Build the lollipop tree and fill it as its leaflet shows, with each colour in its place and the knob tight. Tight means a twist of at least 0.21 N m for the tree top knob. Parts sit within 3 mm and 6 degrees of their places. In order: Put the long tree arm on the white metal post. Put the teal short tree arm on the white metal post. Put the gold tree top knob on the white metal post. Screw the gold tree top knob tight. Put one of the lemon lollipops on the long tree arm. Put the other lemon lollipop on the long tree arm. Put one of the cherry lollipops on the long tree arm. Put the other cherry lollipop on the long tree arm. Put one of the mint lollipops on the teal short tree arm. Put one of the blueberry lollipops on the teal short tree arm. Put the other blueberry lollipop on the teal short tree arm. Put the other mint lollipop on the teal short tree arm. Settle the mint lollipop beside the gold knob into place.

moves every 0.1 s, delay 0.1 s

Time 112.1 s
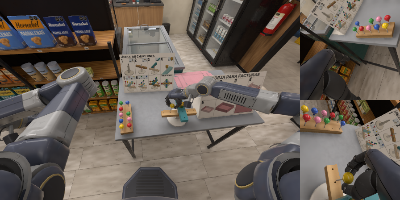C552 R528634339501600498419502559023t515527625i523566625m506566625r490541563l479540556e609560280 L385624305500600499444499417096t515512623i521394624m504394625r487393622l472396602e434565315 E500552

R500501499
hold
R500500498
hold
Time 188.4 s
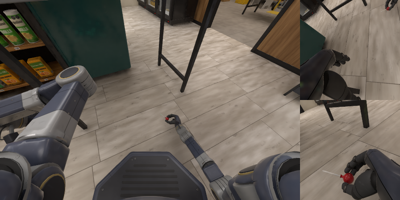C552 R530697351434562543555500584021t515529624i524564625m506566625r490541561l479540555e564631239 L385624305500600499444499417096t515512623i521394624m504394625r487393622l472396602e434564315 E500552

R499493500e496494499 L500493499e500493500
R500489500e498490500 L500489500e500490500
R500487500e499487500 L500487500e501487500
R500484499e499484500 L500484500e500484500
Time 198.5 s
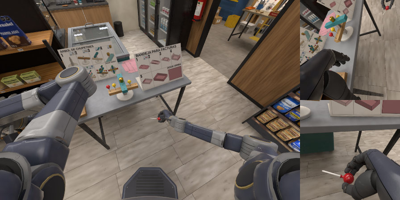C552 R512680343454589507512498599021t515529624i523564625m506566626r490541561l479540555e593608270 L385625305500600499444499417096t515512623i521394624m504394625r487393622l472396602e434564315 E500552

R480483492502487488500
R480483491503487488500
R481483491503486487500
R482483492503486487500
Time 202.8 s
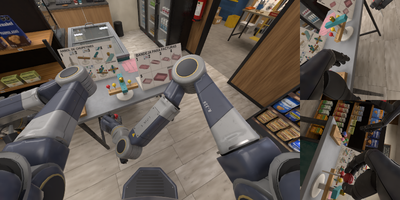C552 R450624315504553585400495508021t515529624i523564625m506566626r490541561l479540555e525554311 L385624305500600499444499417096t515512623i521394624m504394625r487393622l472396602e434564315 E500552

B516516513
R498501502500500499500 B525524520
R496501503 B532531526
B538537531
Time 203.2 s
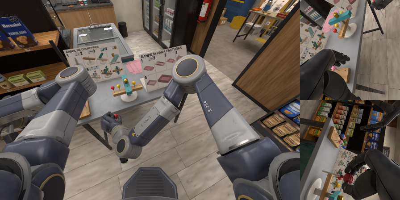C552 R449624316504552585400495507021t515529624i523564625m506566626r490541561l479540555e524554312 L384624306499600500444499417096t515512623i521394624m504394625r487393622l472396602e433564317 E500552

B542542535
B544545537
B545546538
B545545538
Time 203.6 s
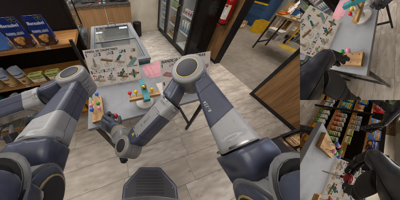C552 R450624315504553585400496507021t515529624i523564625m506566626r490541561l479540555e525553310 L385624305500600499444499417096t515512623i521394624m504394625r487393622l472396602e434564315 E500552

B543543536
B539540533
B534534528
B528527523
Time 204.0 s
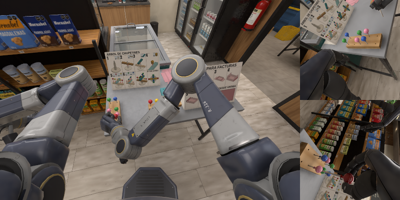C552 R450624315504553585400496508021t515529624i523564625m506566626r490541561l479540555e523553312 L385625304500600499444499417096t515512623i521394624m504394625r487393622l472396602e432564315 E500552

B521520517
B513512510
hold
hold
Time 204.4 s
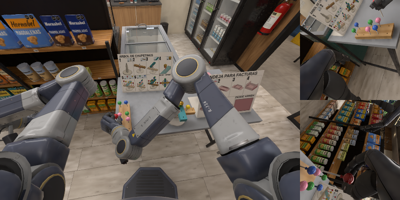C552 R451624315505553585400496508021t515529624i523564625m506566626r490541561l479540555e526553310 L386625304500600499444499417096t515512623i521394624m504394625r487393622l472396602e436564314 E500552

hold
hold
hold
hold
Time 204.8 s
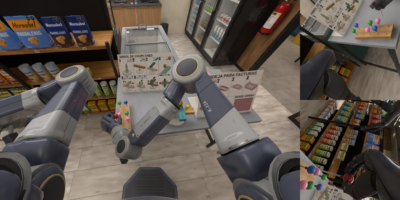C552 R450624315504552585400496507021t515529624i523564625m506566626r490541561l479540555e524553311 L385624305499600499444499417096t515512623i521394624m504394625r487393622l472396602e433564316 E500552

hold
hold
hold
hold
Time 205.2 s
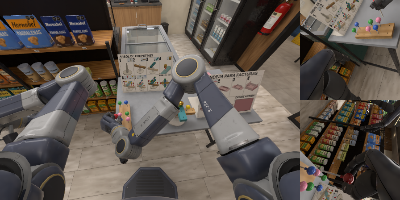C552 R450624315504553585400496507021t515529624i523564625m506566626r490541561l479540555e525553310 L385624305500600499444499417096t515512623i521394624m504394625r487393622l472396602e434564315 E500552

R501508499
R500518498
R500526498501500500500
R501531499
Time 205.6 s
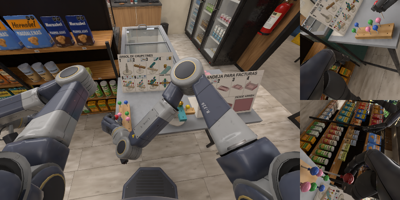C552 R450628315504553585400496508021t515529624i523564625m506566626r490541561l479540555e524557311 L385624305500600499444499417096t515512623i521394624m504394625r487393622l472396602e434564315 E500552

R500534499e499530498
R500533499501500500500e501532497
R500527499e501525497
R500518499e503521497
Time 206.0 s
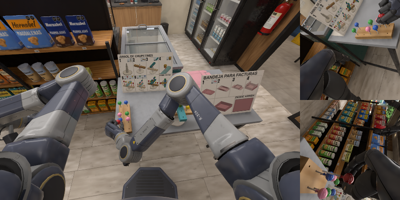C552 R450644315505551586400496508021t515529624i523564625m506566626r490541561l479540555e523572309 L385624305500600499444499417096t515512623i521394624m504394625r487393622l472396602e434564315 E500552

R501509499
hold
R501499499
hold
